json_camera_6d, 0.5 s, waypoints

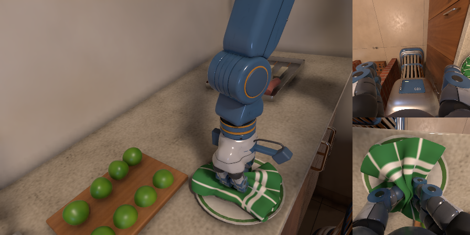R 121 119 472, 13 84 53, -62 48 -61, 3, tips 0 -18 116, 15 7 119, -15 8 119. L 310 122 106, 13 84 53, -77 -25 58, 115, tips 0 72 116, 15 -71 117, -15 -71 117. Camera 1318, -13 -84 -53
{"right": {"position": [0.121, 0.119, 0.472], "rotation": [0.772, 0.252, -0.583, -0.622, 0.485, -0.615], "gripper": 0.003, "thumb": [0.000, -0.018, 0.116], "index": [0.015, 0.007, 0.119], "middle": [-0.015, 0.008, 0.119]}, "left": {"position": [0.310, 0.122, 0.106], "rotation": [-0.620, 0.487, -0.615, -0.774, -0.253, 0.580], "gripper": 0.115, "thumb": [0.000, 0.072, 0.116], "index": [0.015, -0.071, 0.117], "middle": [-0.015, -0.071, 0.117]}}

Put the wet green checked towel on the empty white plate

{"right": {"position": [0.122, 0.125, 0.476], "rotation": [0.774, 0.250, -0.582, -0.620, 0.487, -0.615], "gripper": 0.042, "thumb": [0.000, -0.036, 0.115], "index": [0.015, 0.033, 0.118], "middle": [-0.015, 0.030, 0.117]}, "left": {"position": [0.310, 0.123, 0.106], "rotation": [-0.620, 0.487, -0.615, -0.774, -0.253, 0.580], "gripper": 0.115, "thumb": [0.000, 0.072, 0.116], "index": [0.015, -0.071, 0.117], "middle": [-0.015, -0.071, 0.117]}}
